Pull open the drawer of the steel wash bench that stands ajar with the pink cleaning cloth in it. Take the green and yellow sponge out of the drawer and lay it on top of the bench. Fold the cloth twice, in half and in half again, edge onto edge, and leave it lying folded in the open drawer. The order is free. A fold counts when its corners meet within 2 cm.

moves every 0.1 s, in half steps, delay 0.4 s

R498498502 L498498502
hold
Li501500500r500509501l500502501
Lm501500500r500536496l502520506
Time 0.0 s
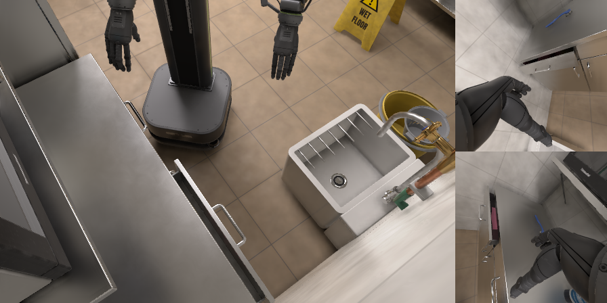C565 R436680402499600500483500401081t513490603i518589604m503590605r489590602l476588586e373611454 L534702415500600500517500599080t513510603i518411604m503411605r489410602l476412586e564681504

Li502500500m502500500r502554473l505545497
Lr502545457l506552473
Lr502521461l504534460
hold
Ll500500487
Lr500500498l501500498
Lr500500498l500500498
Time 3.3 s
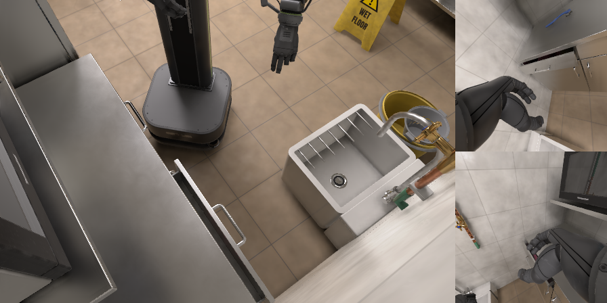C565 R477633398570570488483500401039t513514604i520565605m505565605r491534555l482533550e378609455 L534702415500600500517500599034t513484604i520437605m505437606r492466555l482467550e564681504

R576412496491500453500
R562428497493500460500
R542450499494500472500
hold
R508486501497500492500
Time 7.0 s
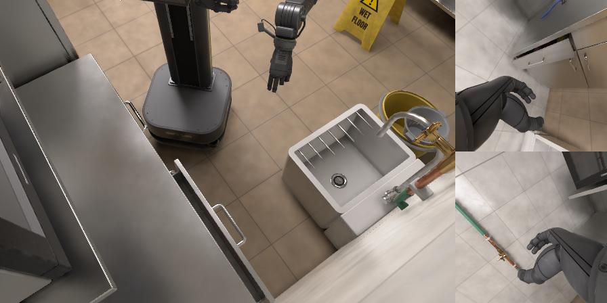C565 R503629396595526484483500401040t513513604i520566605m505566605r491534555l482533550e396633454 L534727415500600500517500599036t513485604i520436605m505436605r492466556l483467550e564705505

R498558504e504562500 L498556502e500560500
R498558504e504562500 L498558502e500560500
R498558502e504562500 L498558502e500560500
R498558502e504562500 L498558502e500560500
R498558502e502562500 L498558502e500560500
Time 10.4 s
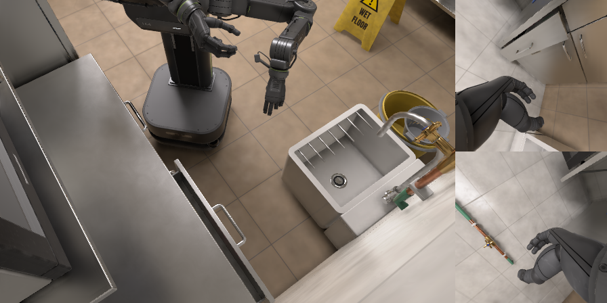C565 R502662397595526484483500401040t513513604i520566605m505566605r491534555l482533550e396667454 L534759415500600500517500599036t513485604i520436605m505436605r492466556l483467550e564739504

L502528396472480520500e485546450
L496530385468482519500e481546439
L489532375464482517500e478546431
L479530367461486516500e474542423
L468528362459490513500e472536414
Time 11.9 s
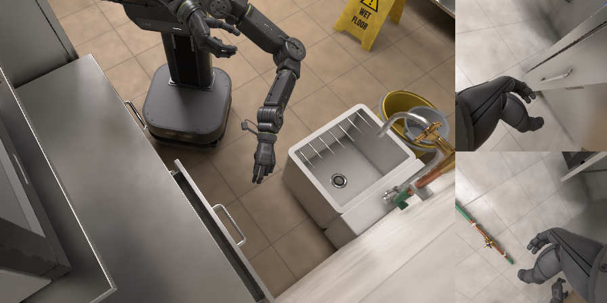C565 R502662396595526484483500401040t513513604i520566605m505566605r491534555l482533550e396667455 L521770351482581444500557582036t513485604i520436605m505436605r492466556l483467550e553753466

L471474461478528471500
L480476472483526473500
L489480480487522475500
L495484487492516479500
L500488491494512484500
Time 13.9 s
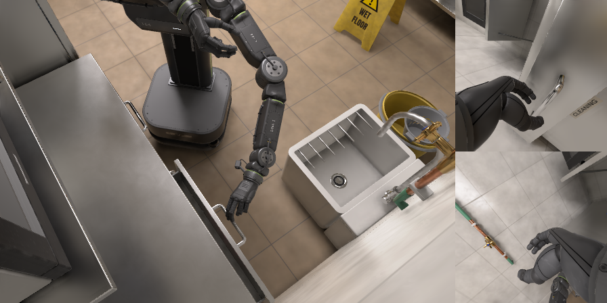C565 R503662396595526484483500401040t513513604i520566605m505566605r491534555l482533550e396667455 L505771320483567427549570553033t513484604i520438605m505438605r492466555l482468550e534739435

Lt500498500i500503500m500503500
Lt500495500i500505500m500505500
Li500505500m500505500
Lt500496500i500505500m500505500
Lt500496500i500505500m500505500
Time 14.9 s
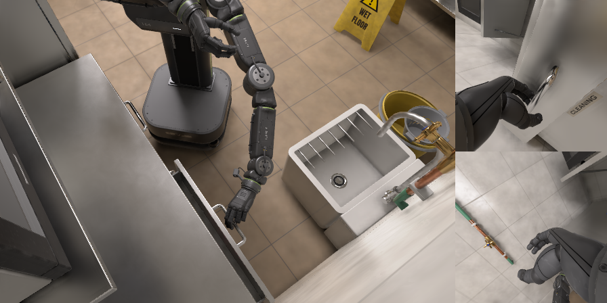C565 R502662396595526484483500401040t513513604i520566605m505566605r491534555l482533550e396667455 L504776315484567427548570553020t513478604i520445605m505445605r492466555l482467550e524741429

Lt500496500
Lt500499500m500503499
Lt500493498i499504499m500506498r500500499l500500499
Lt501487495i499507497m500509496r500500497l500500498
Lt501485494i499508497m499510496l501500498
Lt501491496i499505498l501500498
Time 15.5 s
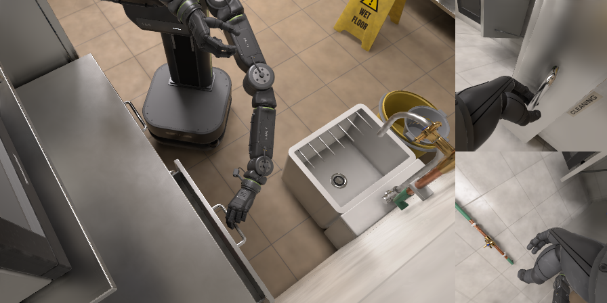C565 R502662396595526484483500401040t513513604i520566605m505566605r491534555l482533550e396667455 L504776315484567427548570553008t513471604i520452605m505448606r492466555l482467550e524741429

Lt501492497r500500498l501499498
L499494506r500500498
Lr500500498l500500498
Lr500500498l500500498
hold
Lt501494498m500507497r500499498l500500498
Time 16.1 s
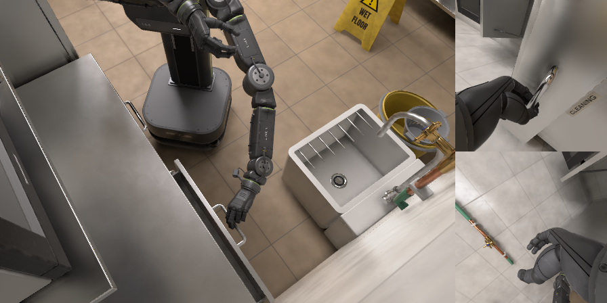C565 R502662396595526484483500401040t513513604i520566605m505566605r491534555l482533550e396667455 L503776315484567427549569553000t513466602i519457604m505451605r492466552l482467547e523741429

L500494504
Li500502499r500499498l500499498
Lt501494498m500506497
L503494508i500502500m500506498r500499499
L518494519t501495499
L538494532
L564496549t500496499m499506497
L583496565t500498499i500501499m499505497
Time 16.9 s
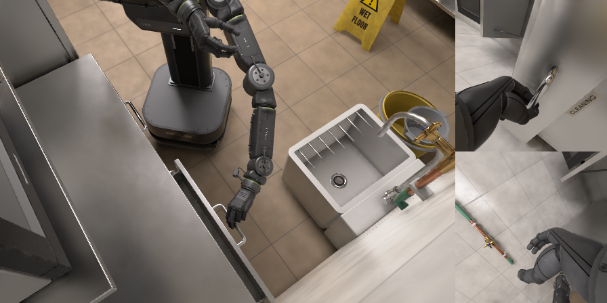C565 R502662396595526484483500401040t513513604i520566605m505566605r491534555l482533550e396666455 L504776315484567427549569553000t513466603i519458604m505451605r492465547l482465543e524741429

L597496573t500499500m500504498r500500501l500500501
L602496577t500501500i500499500m500503498r500500502l500500502
L604496578r500501503l501501503
L605496580
L605496580t500499500i500501500m499505498
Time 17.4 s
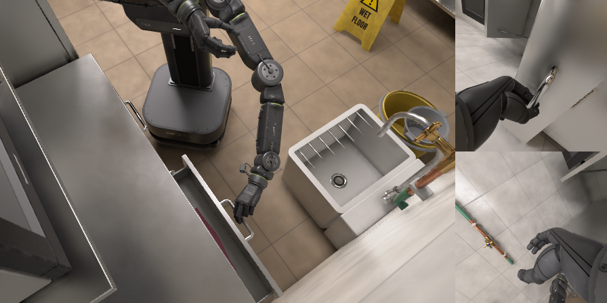C565 R502662396595526484483500401040t513513604i520566605m505566605r491534555l482533550e396666455 L511776320484567427549569553000t513466603i519457605m505451606r492464547l482465543e533741435

L605496580t500497499i500502499
L605496579t500496499i499503499m500506498r500499499l500500499
L605496579
L605496579t500498500l500499499
L605496579i500501500
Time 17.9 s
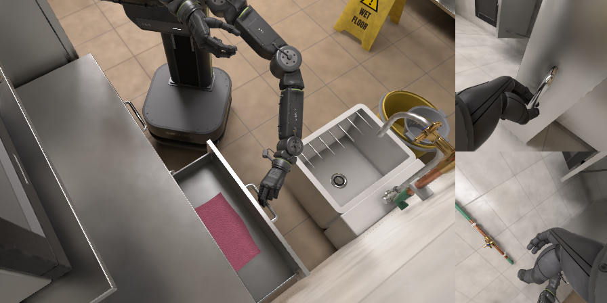C565 R502662396595526484484500401040t513513604i520566605m505566605r491534555l482533550e396667455 L531776335484567427548569553002t513468603i520455605m506449606r492465550l482466546e548739448

L605496579t500499500m499504498
L605496579t500501500r500501501l500500501
L600496576t500502500i500501500m499503498l500501501
L593496571t500502500i500499500r500501502l500501502
L578496560t500502500m500503499r500500502l500501502
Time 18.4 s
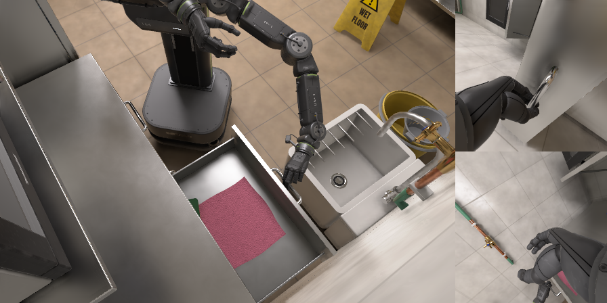C565 R502662396595526484484500401040t513513604i520566605m505566605r491534555l482533550e396667455 L551776349484567427548570553001t513467604i519456605m506450606r492465549l482466545e557735459

L563496547r500500502
L538496532t500500501i500497500r500501504l500501503
L496498500l500501503
L483498493m499504498
Lm499504498
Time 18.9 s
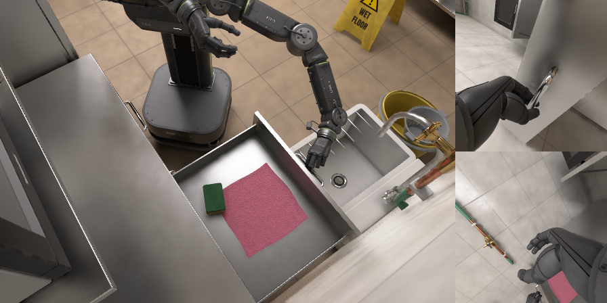C565 R503662396595526484484500401040t513513604i520566605m505566605r491534555l482533550e396667455 L570776363484567427549570553003t513469604i520455605m505450606r492466551l482466546e561732466

L490496498m500501500
Lm500499500
Lt501498499i500499500m500497500
L498492506t501501499i500496500m500495500
L499486513t501498498i500499500m500498500
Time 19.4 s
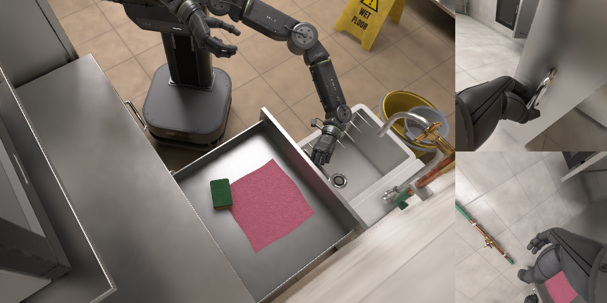C565 R503662396595526484484500401040t513513604i520566605m505566605r491534555l482533550e396667454 L573776364484567427548569553005t512471605i520452605m505453605r492467555l482468550e561732467

L500484515t501504499i500494501m500494501
Lt501508499i500492500m500492500
Lt500509499i500492500m500492500
L498496504t500507499
Lt500502500
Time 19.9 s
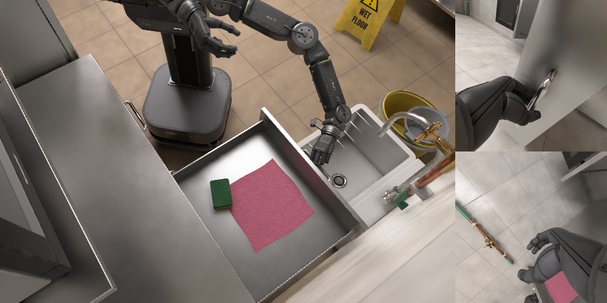C565 R502662396595526484483500401040t513513604i520566605m505566605r491534555l482533550e396667455 L572776365484567427548570553010t513473605i520450605m505450605r492467555l482468550e561731467

Lt500501501i500498500m500498500
L502486516t500505501i500493500m500493500
L505468535t500501501i500497500m500497500
L506438546t500505500i500493500m500493500
L504410550t500509500i500490500m500490500
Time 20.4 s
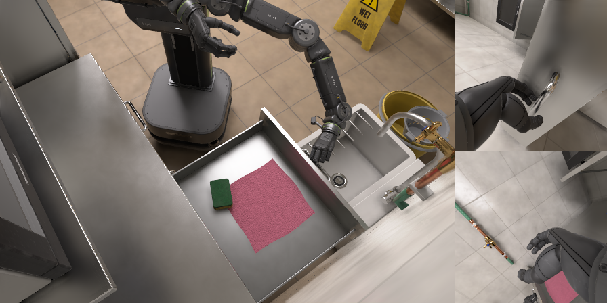C565 R502662396595526484483500401040t513513604i520566605m505566605r491534555l482533550e396667454 L573774366484567427548570553028t513482603i520442605m505441605r492467555l482468550e562730468

L499390537t500515500i500485500m500485500
L494380519t500518500i500483500m500483500
L489388506t500517499i500485499m500483500
L489402500i500490499
L506416481489492491500i500495499
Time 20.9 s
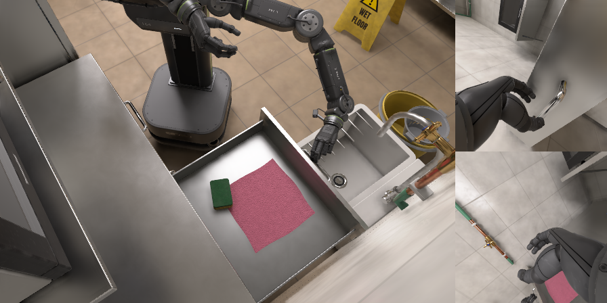C565 R503662397595526484484500401040t513513604i520566605m505566605r491534555l482533550e396667455 L574767371484567427548570553042t513488604i520433605m505433605r492467555l482468550e565722474

L526420455475480478500i500498500
L544424430465466465500
L553428414461456459500
L551438407467448455500
L549452403475442452500
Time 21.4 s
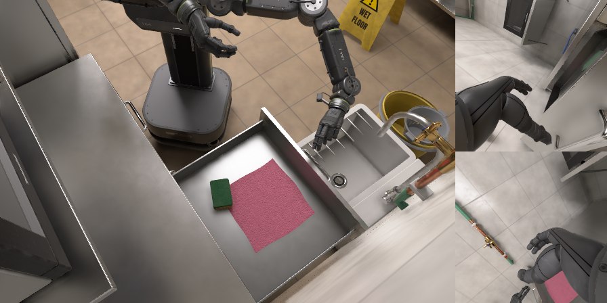C565 R502662396595526484483500401040t513513604i520566605m505566605r491534555l482533550e396667454 L573747372485566427549569553080t513509604i520412605m505411605r492467555l482468550e567712481

L536472402490442452500
L522488405506444452500
L498500414516454459500
L481508428522466468500
L467512440526476476500
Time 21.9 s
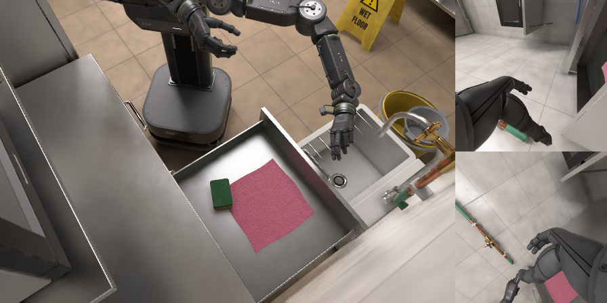C565 R503662396595526484483500401040t513513604i520566605m505566605r491534555l482533550e396667454 L583734356522548415552568552080t513509604i520412605m505411605r492467555l482468550e565718475

L454524450531484483500e462456431
Re503502497 L431540453542492490500e458444427
L408556456550500496500
L388562462555510500500e442440427
L377560473553518503500e444458432
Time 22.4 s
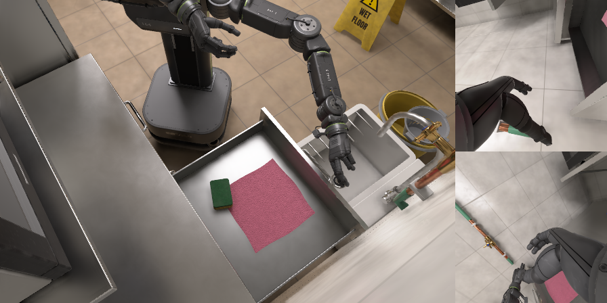C565 R502662396595526484483500401040t513513604i520566605m505566605r491534555l482533550e396667455 L585735340556545430550549572080t513509604i520412605m505411605r492467555l482468550e560720460

L366556483551526507500e450482444
L357554492551532509500e455502452
L351548501547538512500e460512456
L349544506545544513500e458512460
L344534513542548514500
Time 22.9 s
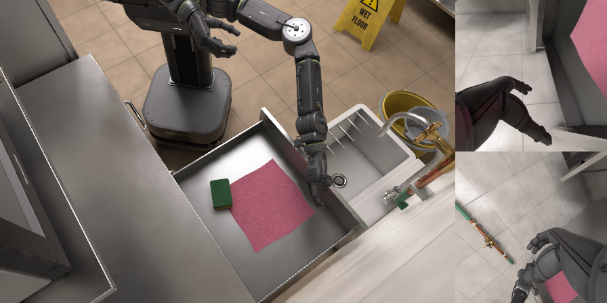C565 R502662396595526484483500401040t513513604i520566605m505566605r491534555l482533550e396667454 L569746331558562447552523582080t513509604i520412605m505411605r492467555l482468550e551710447

L343526519538550512500
L347520525536552513500
L351512531533554514500
L351504538530558515500
L350498544528560516500e453508467
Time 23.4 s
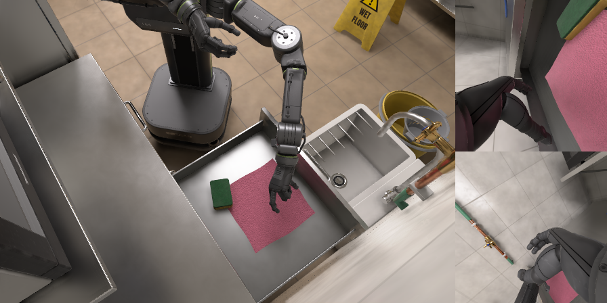C565 R503662396595526484483500401040t513513604i520566605m505566605r491534555l482533550e396667455 L540756331542580457570502571080t513509604i520412605m505411605r492467555l482468550e543710438

L356492546525560517500
L376488544520552515500
L418488532512536512500
L457492518
L485496509
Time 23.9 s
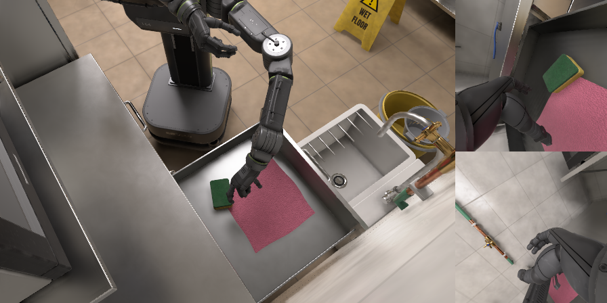C565 R502662396595526484483500401040t513513604i520566605m505566605r491534555l482533550e396667455 L510759336520592465591496541080t513509604i520412605m505411605r492467555l482468550e535712432

hold
L498498504502500501500
L499498502
hold
hold
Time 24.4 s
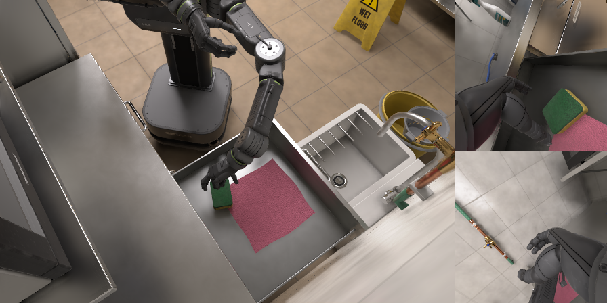C565 R503662396595526484483500401040t513513604i520566605m505566605r491534555l482533550e396667455 L494758342505595470598500518080t513509604i520412605m505411605r492467555l482468550e530712429

hold
L499520502t500501500i500499500m500499500
L499542502
L500566500
L500578500t500498501i500502501m500503500
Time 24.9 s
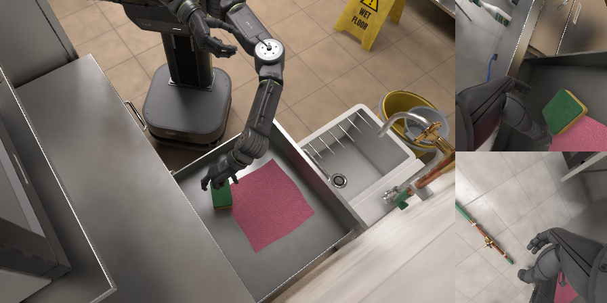C565 R502662396595526484483500401040t513513604i520566605m505566605r491534555l482533550e396667455 L494758342505596471598500518080t513509604i520412605m505411605r492467555l482468550e530713428

L500578500t500496501m500502500
L500572500t500491502i500504501m500504500r500499499l501499499
L499564502t500498501i500499500m500501500r499500500l501500500e485532494
L499554502t500501500i500500499m500502500e483524493
L498538504i500499500r500500501l500500501
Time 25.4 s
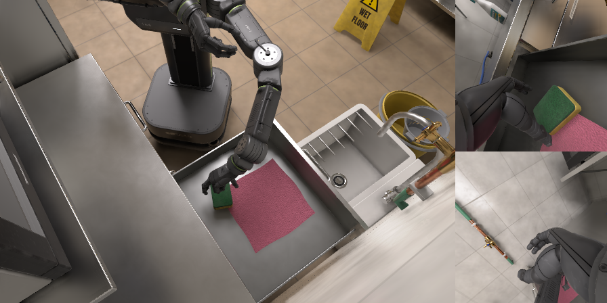C565 R502662396595526484483500401040t513513604i520566605m505566605r491534555l482533550e396667455 L494768341505596471598500518080t513509604i520413605m505412605r492467555l482468550e529717428

hold
hold
Lt500497500i500503500m500503500
Lt500491500i500508500m500508500
Lt500488500i500510500m500512500
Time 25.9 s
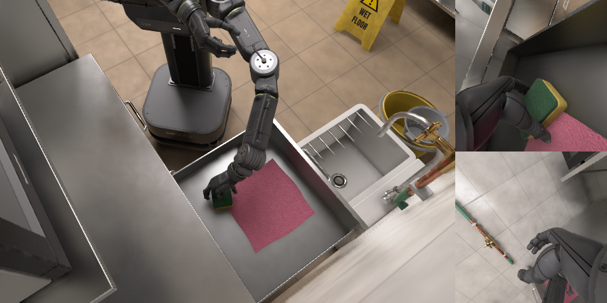C565 R502662396595526484483500401040t513513604i520566605m505566605r491534555l482533550e396666454 L494780341505596471598500518080t513507604i520414605m505414605r492466555l482467550e527723427

Lt500489500i500510500m500512500
Lt500496500i500502500m500503500
Lt500494500i500502500m500503500r500500499l500500499
Lt500489500i500504500m500505499r500500497l500500498
Lt500486500i500507500m500507499
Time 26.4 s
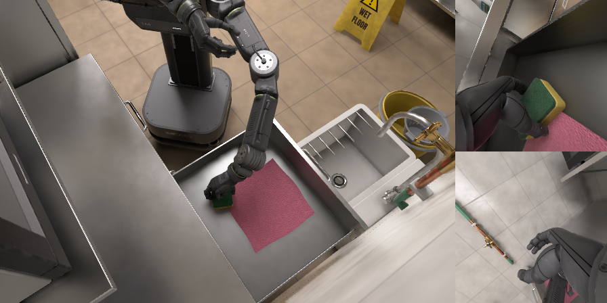C565 R502662396595526484483500401040t513513604i520566605m505566605r491534555l482533550e396666454 L494780341505596471598500518062t513498605i520423606m505423605r492466556l482467550e527723427

Lm500507499l501500498
Lt500489499i500507500m500507500r500500498l501500498
Lt500489499i500507500m500507500r500500498
Lr500500498l500500498
Lt501489499i500507500m500507499r500500498l500500498
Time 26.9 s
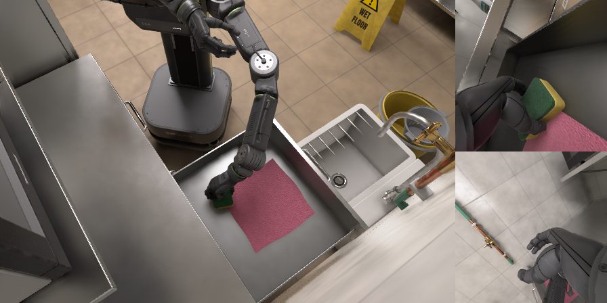C565 R502662396595526484483500401040t513513604i520566605m505566605r491534555l482533550e396666454 L494780341505596471598500518051t513491605i520427606m505428605r492466553l482467549e527723427

Lt501491499r500500498
Lt500494499i500504499m500505499r500500498l500500498
L497492501t500497500m500504500r499499499l500499499
L495468502i500502500m500503500l500499500
L490438502501498498500t500497500r500499502l500499501
L486402503501496498500t500497500i500502500m500503500l500500502
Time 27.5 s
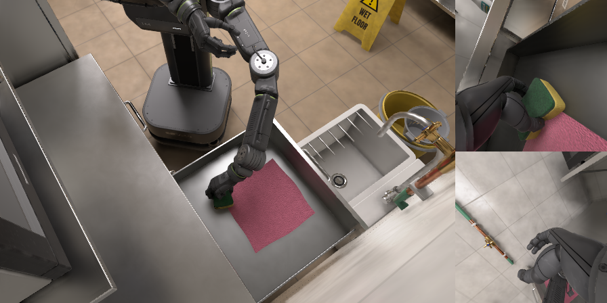C565 R502662396595526484483500401040t513513604i520566605m505566605r491534555l482533550e396666454 L494780341505596471598500518042t513487605i520432606m506432605r492466550l482467545e527723427

L481374503500492500500i500502500m500502500r500500503l500501502
L480356502500492500500l500501502e501428503
L476350500500490500500t500494499m499504499r500501502l500500502
L468352499500490500500t500490499i499505500m499505499r500500501l501500500
L452358499500488500500t501488499i499506500m499507499r500499498l501499498
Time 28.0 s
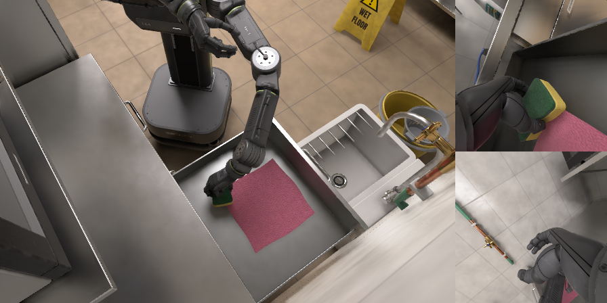C565 R503662396595526484483500401040t513513604i520566605m505566605r491534555l482533550e396666454 L493771341506596471598500519047t513491605i520431606m506431606r492465551l482466546e528720427

L426376499500486500500m500506499r500500498
L399396496500480500500t500492499i500503499m500504499r500500498e441440485
L376428494500478500500t500495499l500500499e428450480
L362454492498476499500t500496500i500502500m500502500e416456477
L354476491498476499500t500497500i500502500r500500501l500500501
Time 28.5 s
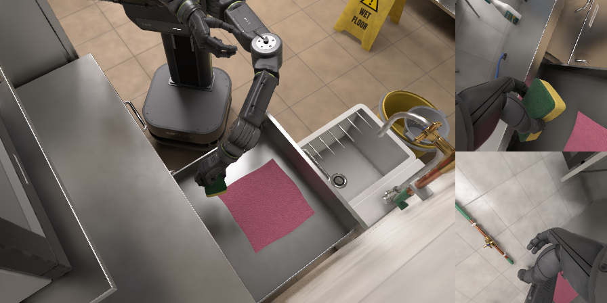C565 R503662396595526484483500401040t513513604i520566605m505566605r491534555l482533550e396667455 L487743340508596472597500526044t513489604i520432606m505433606r492465552l482466546e527706428

L352490490498476499500i500502500m500502500
L362506492498476499500t500496500i500502500r500500502l500501502
L376520494497478501500r500500502l500501502
L408536497t500496500
L435548498499492502500t500495500
